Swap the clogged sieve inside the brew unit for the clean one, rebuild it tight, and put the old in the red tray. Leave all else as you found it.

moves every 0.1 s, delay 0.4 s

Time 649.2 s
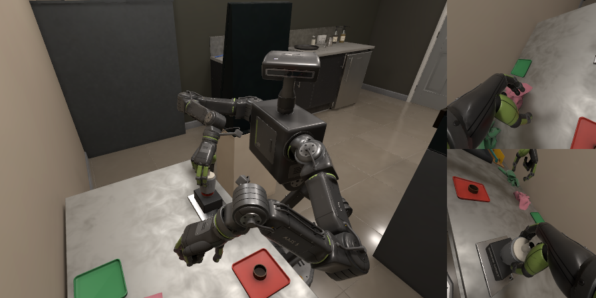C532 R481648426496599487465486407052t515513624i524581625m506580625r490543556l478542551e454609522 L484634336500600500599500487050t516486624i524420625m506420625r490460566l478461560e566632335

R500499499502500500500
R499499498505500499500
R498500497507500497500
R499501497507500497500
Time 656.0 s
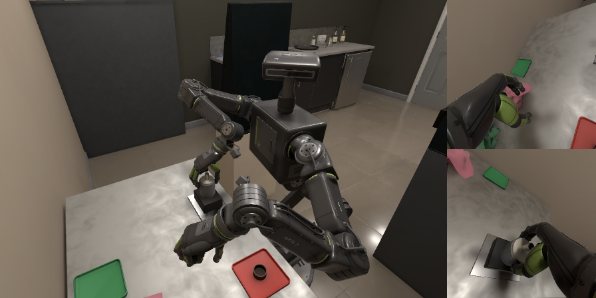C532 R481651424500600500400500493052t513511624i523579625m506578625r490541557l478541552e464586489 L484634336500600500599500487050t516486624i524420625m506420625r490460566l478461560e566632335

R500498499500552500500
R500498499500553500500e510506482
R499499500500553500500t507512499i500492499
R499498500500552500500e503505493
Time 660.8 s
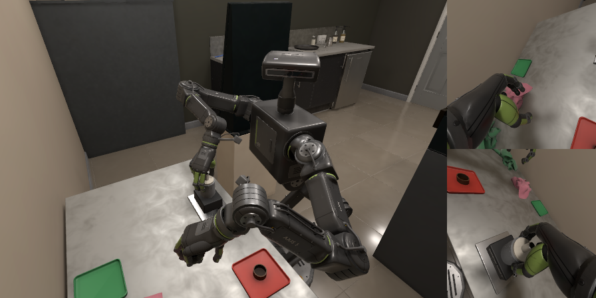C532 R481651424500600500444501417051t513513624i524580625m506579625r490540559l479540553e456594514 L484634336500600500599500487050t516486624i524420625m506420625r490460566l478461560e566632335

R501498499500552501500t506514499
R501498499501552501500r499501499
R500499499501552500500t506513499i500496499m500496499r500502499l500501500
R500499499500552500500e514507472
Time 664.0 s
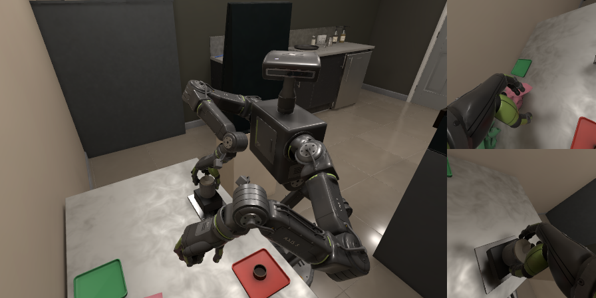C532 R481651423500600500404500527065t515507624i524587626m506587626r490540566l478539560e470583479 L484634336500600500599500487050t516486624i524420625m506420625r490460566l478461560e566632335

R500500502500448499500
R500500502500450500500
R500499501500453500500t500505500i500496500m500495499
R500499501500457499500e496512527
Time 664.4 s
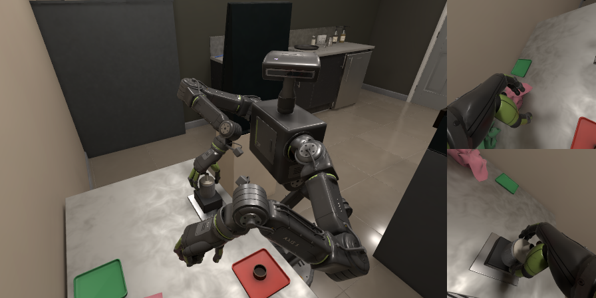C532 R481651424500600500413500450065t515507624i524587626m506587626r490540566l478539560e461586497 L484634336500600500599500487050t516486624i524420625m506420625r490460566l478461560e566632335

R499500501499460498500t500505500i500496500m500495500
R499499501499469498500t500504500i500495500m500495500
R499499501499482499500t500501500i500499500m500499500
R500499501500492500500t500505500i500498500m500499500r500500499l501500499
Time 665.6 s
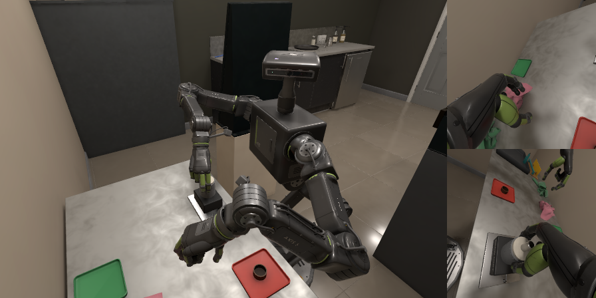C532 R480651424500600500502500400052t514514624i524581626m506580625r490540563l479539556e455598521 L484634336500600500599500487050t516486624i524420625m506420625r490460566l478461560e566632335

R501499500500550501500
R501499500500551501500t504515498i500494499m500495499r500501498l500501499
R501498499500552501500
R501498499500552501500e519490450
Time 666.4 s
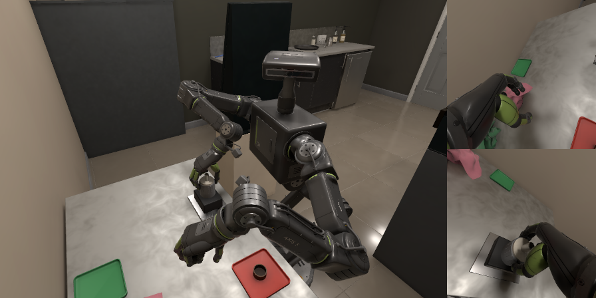C532 R481652424500600500403500475052t512512624i524579625m506578625r491541557l479540552e461588495 L484634336500600500599500487050t516486624i524420625m506420625r490460566l478461560e566632335

R499498499501552500500
R499498499501552500500e511505481
R499498500500552501500e510501485
R499498500500552501500
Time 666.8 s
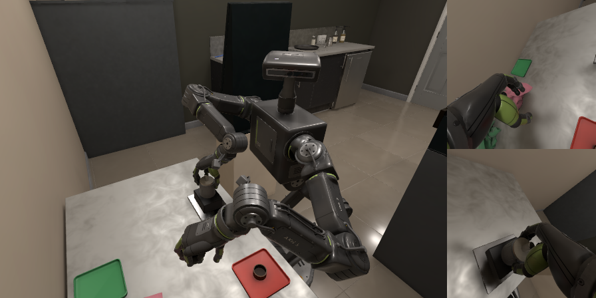C532 R482652424500600500414501551052t512513624i523580625m506579625r490542556l478541551e469587479 L484634336500600500599500487050t516486624i524420625m506420625r490460566l478461560e566632335

R499498500500552500500
R499498501499552500500t506512499m500494499
R498498502500539500500t502505500i500496500m500497500e491513506
R499498502500521499500t499499500i500501500m500501500
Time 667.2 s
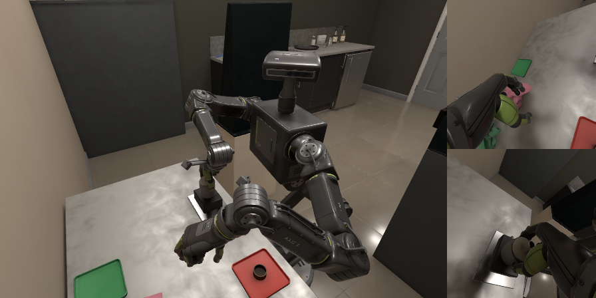C532 R482652424499600500475500597052t514514624i523581625m506580625r490543556l478542551e473590470 L484634336500600500599500487050t516486624i524420625m506420625r490460566l478461560e566632335

R499498502500508499500t499498500i500503500m500503500
Rt500496500i500505500m500505500
Rt501494500i500506500m500506500r500498502l500499501
Ri500502500m500504500r500499504l500500503
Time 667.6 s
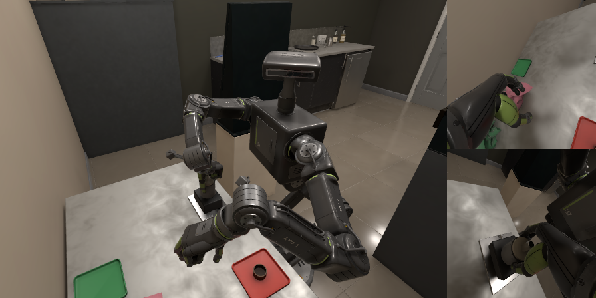C532 R482652423500600500537500593053t514513625i523582626m506580625r490543556l478542551e470595471 L484634336500600500599500487050t516486624i524420625m506420625r490460566l478461560e565632335

Rt501497500l500499503
R501499501499484500500r500499506l501498506e505496494
R500499501499463500500t501500500e511487491
R501499501500451500500r500499505l500500503
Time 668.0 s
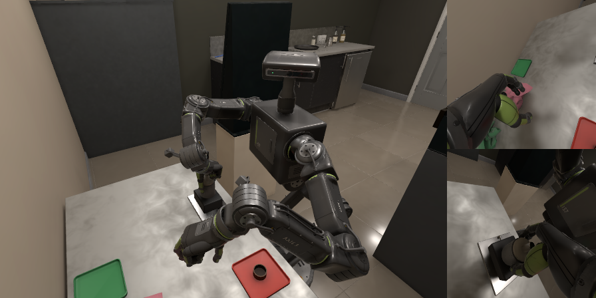C532 R481652424500600501541499591065t514507625i523588626m506587625r490541558l478541552e469595472 L484634336500600500599500487050t516486624i524420625m506420625r490460566l478461560e566632335

R501499502500447500500r500500502l500500502e508485498
R500499502500447500500r500500502
R499498502500448500500
R500498501500448500500
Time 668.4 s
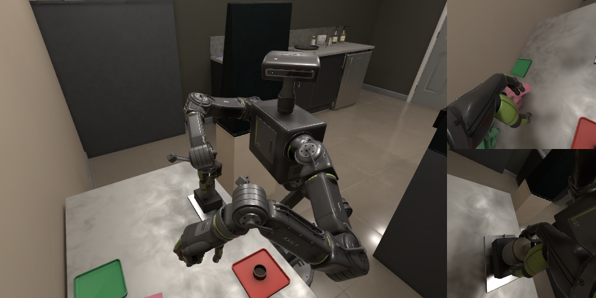C532 R481652424500600500496500600065t515506625i523587626m506587625r490540564l478539558e472591470 L484634336500600500599500487050t516486624i524420625m506420625r490460566l478461560e566632335

R500499501500447500500l501500500
R500499501500447500500
R500499501500448500500e484499530
R500499501500448500500
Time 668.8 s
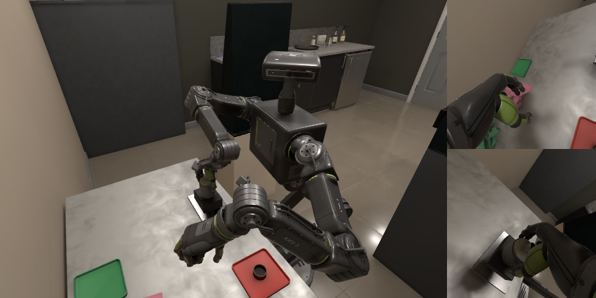C532 R481652424500600500425500566065t515506625i523587626m506587625r490540566l478539559e472586475 L484634336500600500599500487050t516486624i524420625m506420625r490460566l478461560e565632335

R500500502500448499500e479510542
R500500502500448499500
R500500502499448500500
R500499501499449500500
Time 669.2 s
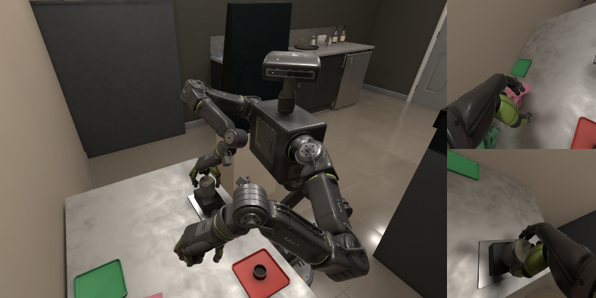C532 R481652423500600500400500492065t515506625i523587626m506587625r490540566l479539559e465584488 L484634336500600500599500487050t516486624i524420625m506420625r490460566l478461560e565632335

R500499501500451499500
R500500501500454499500t500504500i501496500m501495500e495512534
R500500501499458499500
R499499501499461499500t500504500i500496500m500495500
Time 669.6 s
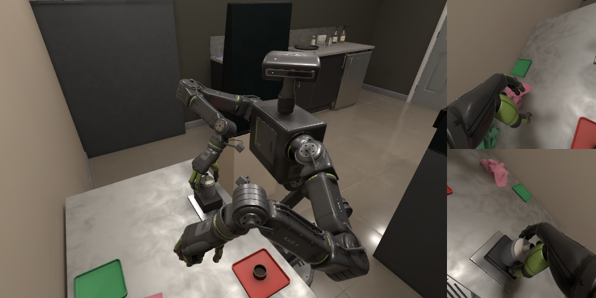C532 R481652424500600500429500430065t515506625i523587626m506587625r490540566l479539559e459589504 L484634336500600500599500487050t516486624i524420625m506420625r490460566l478461560e566632335

R499499501500472499500t500504500i500495500m500495500
R499499501500485499500t500504500
Rt500504500i500500499
R501499502500500500500i500498500
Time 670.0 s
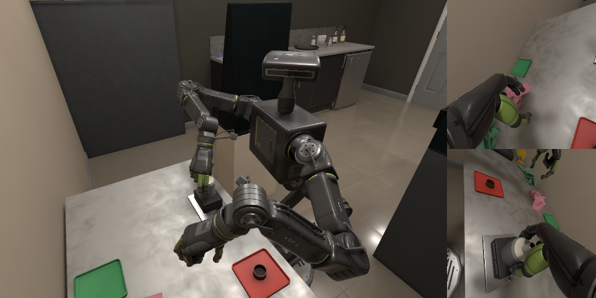C532 R481652424499600500489500401058t515509625i524583626m507583625r490540566l479539559e456595519 L484634336500600500599500487050t516486624i524420625m506420625r490460566l478461560e566632335

R501499502500505500500t500509499i499495500m500496499r500500497l500500498
R501499501500509500500t501514498i499492499m500493498
R501499501500519500500i499492499r500500497l501500497
R501499501500530500500t502515498i499491499m500491498r500500497e501496489
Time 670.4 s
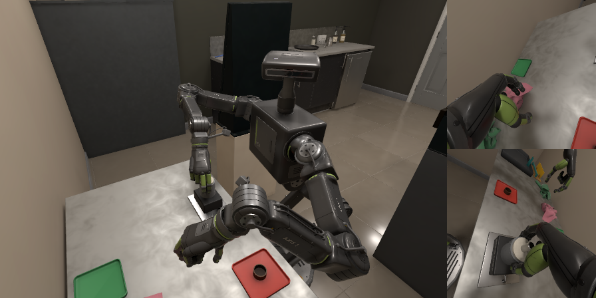C532 R480652424500600500509500400054t515512625i524582625m506580626r490540566l479539559e455599521 L484634336500600500599500487050t516486624i524420625m506420625r490460566l478461560e566632335

R501499501500538501500l501501498
R501499501500544501500r500500497l500500498
R501499500500548501500t502514499m499493499l500500498
R501498500499550500500i500493500r500501497l500500498
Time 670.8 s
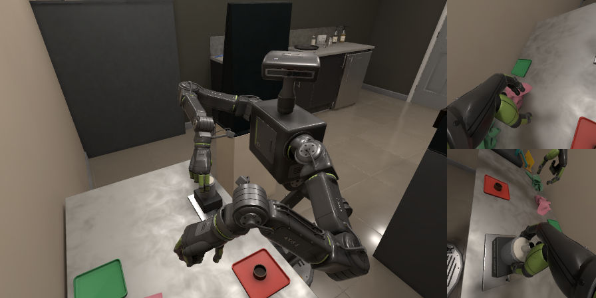C532 R480652424500600500487501401052t514513624i524581625m507579625r490540563l479539557e456596520 L484634336500600500599500487050t516486624i524420625m506420625r490460566l478461560e566632335

R501498500500551501500t503514499r500501497l500501498
R501498500500552501500i500495500m500495499l500501498
R501498500500552501500t504514499r500501498e520489451
R501498499500552501500t505513499l500501499
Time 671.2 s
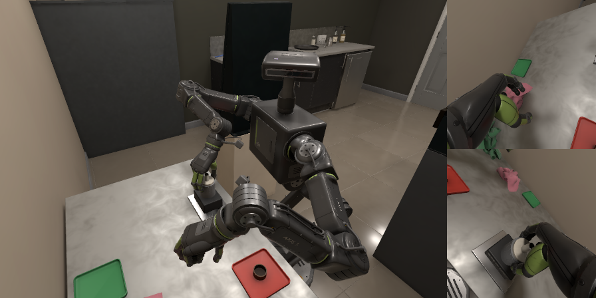C532 R481652424500600500428500430052t514512624i523579625m506578625r490540560l479540554e457592509 L484634336500600500599500487050t516486624i524420625m506420625r490460566l478461560e566632335

R501498499501552501500i499496499m500496499r500501499l500501499
R501498499500552500500t506512499r500501499
R500498499500552500500e514507473
R500498499500552500500t506513499i500494500m501494499r499501499
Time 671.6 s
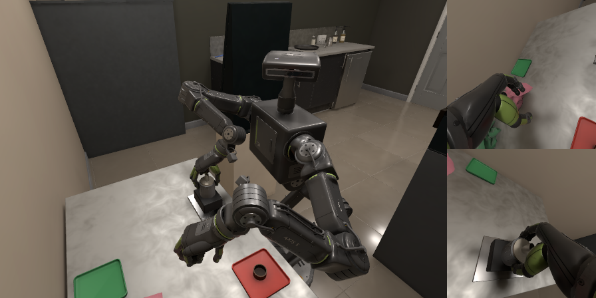C532 R481652424500600500401500510052t512511624i524579626m506578625r490541557l478541552e466587484 L484634336500600500599500487050t516486624i524420625m506420625r490460566l478461560e566632335

R500498499500552500500e511504482
R500498500500552500500t507513499m500493498e508501488
R500498500500553500500i500493499
R499499500500553500500
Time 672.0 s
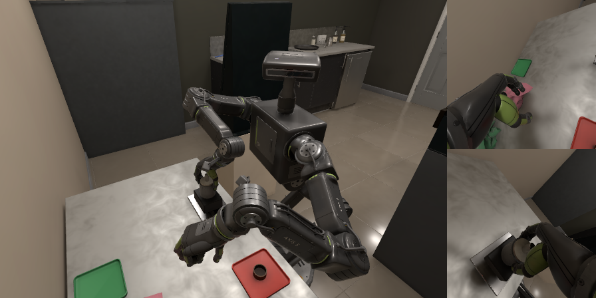C532 R481652424500600500429500571052t513512624i523580625m505579626r490542556l478542551e470589475 L484634336500600500599500487050t516486624i524420625m506420625r490460566l478461560e566632335

R499499500500549500500t503509500i500494500m500495499e492515503
R499498501500533500500t500503500i500498500m500498500
R499498502500516499500t499499500i500501500m500501500
R499498502499506499500t500497500i500503500m500503500
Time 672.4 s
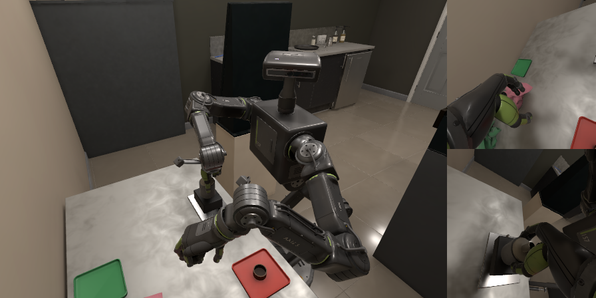C532 R482652424500600500510500599052t515513624i523581625m505579625r489543556l478542551e472593470 L484634336500600500599500487050t516486624i524420625m506420625r490460566l478461560e566632335

Rt501495500i500505500m500505500
R501499501t501494500i500505500m501507500r500500503l501498502
R501499501500500500500t501497500i500503500m501505500r500499504l501497503
R501499501500496500500r500498507l500499504
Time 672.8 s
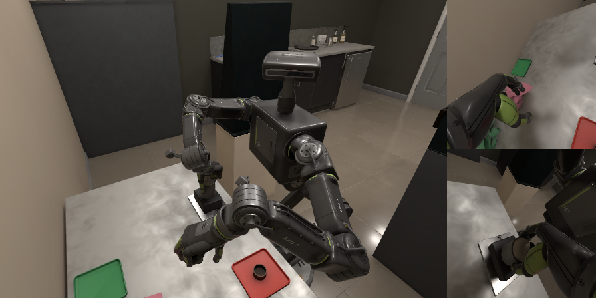C532 R482652424500600501541499591055t513511624i524582626m505581626r489543556l478542551e470595472 L484634336500600500599500487050t516486624i524420625m506420625r490460566l478461560e566632335

R501499501500478500500r500499504l500499503
R501499501500458500500r500500504e512487490
R501499501500449500500m500499500r500500502l501500502
R500499501500448500500r500500502l501500502
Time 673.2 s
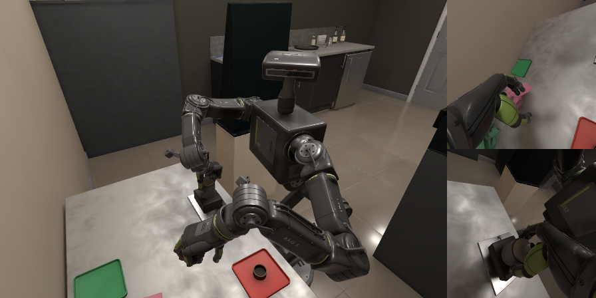C532 R481652424500600500539500592066t515506625i524587626m506587626r490541560l478539554e470595472 L484634336500600500599500487050t516486624i524420625m506420625r490460566l478461560e566632335

R500499502500447500500r500500502
R500498502500447500500l500500502e499486511
R500498501500448500500r500499501
R500499501500448499500r500499501l500500502
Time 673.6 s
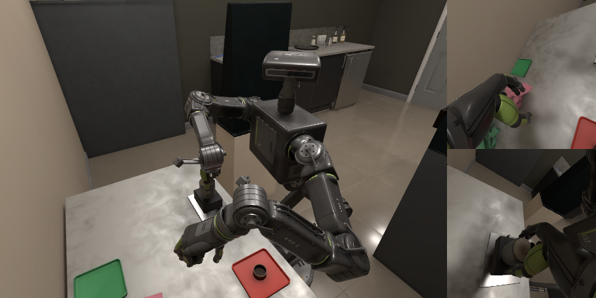C532 R481652423500600500480500598065t515507624i524587626m506587626r490541564l478539557e473591470 L484634336500600500599500487050t516486624i524420625m506420625r490460566l478461560e566632335

R500499501500448499500e485497527
R500499502500448500500
R500500502500448500500
R500500501500447500500e480510543
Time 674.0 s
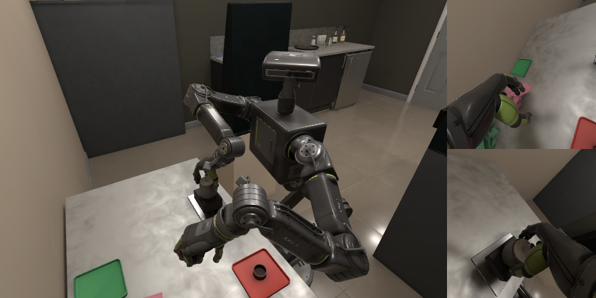C532 R481652424500600500410500544065t515507624i524587626m506587626r490540566l478539559e470585478 L484634336500600500599500487050t516486624i524420625m506420625r490460566l478461560e565632335

R500499501500447500500
R500499502500448499500
R500500502500450499500
R500500501499452499500t500503500i500498500m500496500
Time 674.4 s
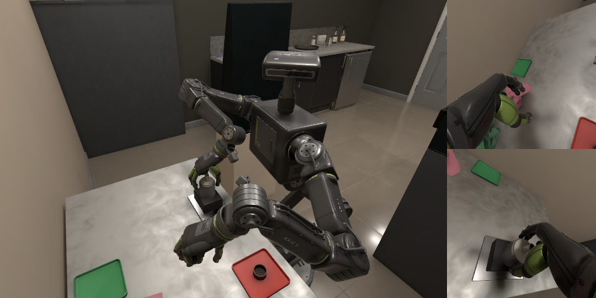C532 R481652424500600500406500466065t515507624i524587626m506587626r490540566l478539560e462586495 L484634336500600500599500487050t516486624i524420625m506420625r490460566l478461560e566632335

R500500501499455499500t500505500i500491500m500495500e496511532
R499499501499460499500m500495500
R499498501499465499500t500504500i500496500m500495500
R499499501500476499500t500504500i500501500
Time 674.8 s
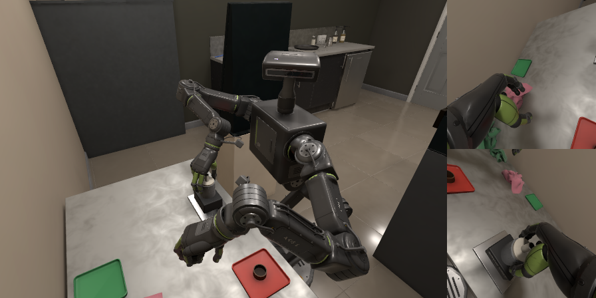C532 R481652424500600501448501415065t515507625i524587626m506586626r490540566l478539560e457591510 L484634336500600500599500487050t516486624i524420625m506420625r490460566l478461560e566632335

R500499501500487499500t500499500
Rt500504500i500496500m500497499r500500499l501500499
R501500501500501500500t500510499i500493499m500495498r500500497l501500497
R501500501500506500500t501515498i499492499m500493498
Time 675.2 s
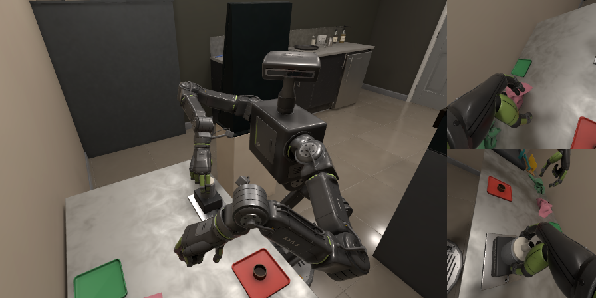C532 R480652424500600500505500400054t515511625i524582626m506580626r490540566l478539560e456598521 L484634336500600500599500487050t516486624i524420625m506420625r490460566l478461560e566632335

R501499502500510500500r500500497l501501497
R501499502500521500500t502515498i499492499m500492498r500500497l501501497e501495495
R501499501500533500500e500496489
R501499501500539501500r500500497l500500498
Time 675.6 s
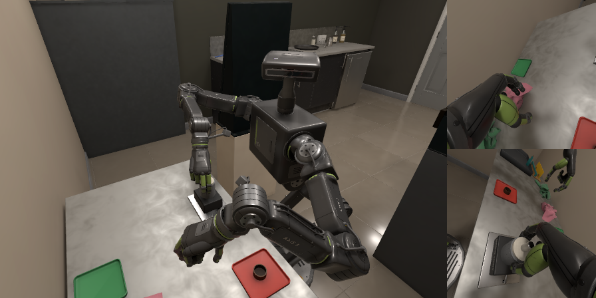C532 R480652424500600500507500400052t515512624i524580626m506579625r490540564l479539558e455598521 L484634336500600500599500487050t516486624i524420625m506420625r490460566l478461560e566632335

R501499501500545501500
R501499500500550501500t502514499m500493499r500501497l500500498
R501498500500552501500
R501498500500553501500
